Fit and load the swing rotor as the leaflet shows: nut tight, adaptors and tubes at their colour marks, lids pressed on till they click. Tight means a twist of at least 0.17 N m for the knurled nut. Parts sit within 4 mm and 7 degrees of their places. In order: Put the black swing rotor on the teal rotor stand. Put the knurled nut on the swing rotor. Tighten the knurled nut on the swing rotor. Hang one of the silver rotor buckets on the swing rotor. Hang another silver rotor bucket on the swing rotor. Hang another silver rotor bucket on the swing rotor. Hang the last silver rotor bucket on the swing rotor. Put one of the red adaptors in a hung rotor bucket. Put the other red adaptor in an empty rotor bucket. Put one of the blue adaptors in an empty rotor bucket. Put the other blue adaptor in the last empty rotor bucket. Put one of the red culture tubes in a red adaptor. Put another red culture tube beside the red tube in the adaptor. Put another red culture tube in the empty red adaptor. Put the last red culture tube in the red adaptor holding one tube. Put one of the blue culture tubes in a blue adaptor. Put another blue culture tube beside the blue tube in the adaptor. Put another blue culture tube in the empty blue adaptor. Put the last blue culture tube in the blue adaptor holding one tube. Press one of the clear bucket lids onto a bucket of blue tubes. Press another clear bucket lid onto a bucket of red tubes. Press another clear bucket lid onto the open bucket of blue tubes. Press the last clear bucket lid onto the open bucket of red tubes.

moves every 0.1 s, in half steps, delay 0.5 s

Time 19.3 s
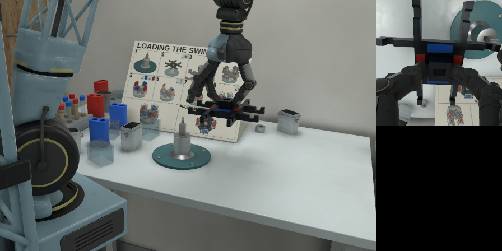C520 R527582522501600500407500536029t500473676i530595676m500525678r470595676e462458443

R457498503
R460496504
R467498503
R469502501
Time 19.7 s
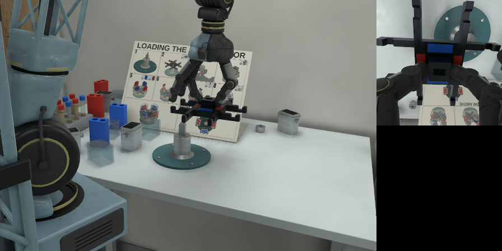C520 R516582523500600500406500535029t500473676i530595676m500525678r470595676e456457441

R474500502
R477498502500498500500
R483500502
R486500502
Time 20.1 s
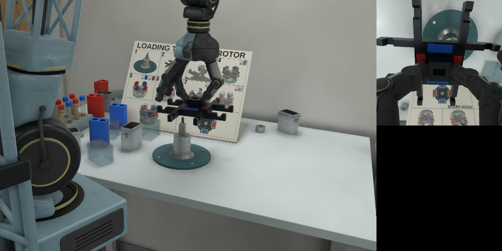C520 R508582523500600500406500535029t500473676i530595676m500525678r470595676e452456440

R489498502
R492498500
hold
R500496500
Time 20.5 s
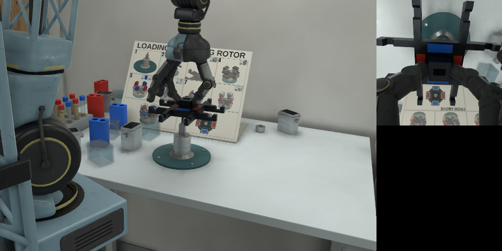C520 R503583524500600500406500534029t500473676i530595676m500525678r470595676e450456439

hold
hold
hold
R500500500501500501500
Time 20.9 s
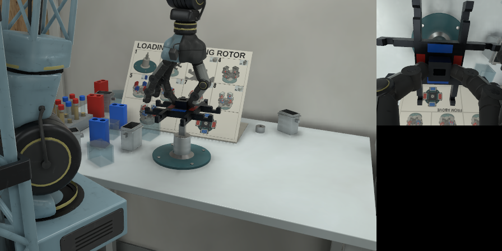C520 R501584524500600500406500534029t500473676i530595676m500525678r470595676e449456439

R500502500
R501506499501500504500
R501506499
R503506500500500503500
R501506501
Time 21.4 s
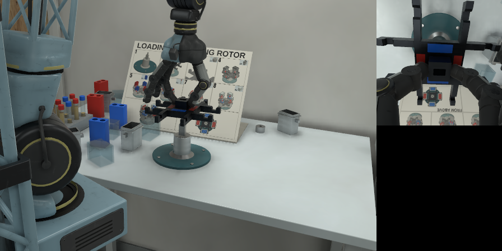C520 R501584524500600500406500534029t500473676i530595676m500525678r470595676e449456439

R500508500
R500508500
R499508499
R499508499
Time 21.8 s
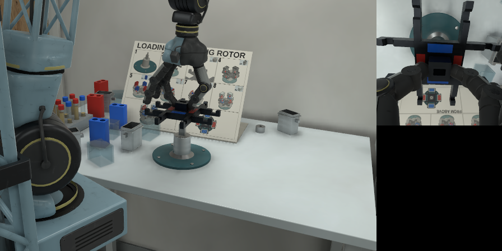C520 R501586524497600501406497534029t500473676i530595676m500525678r470595676e451456440

R499506499
R500506500
R500508500
R500508500
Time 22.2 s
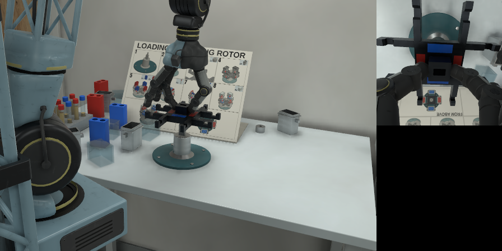C520 R501588524497600500406497534029t500473676i530595676m500525678r470595676e453456441

R500508500
R500508500
R500508500
R499508499
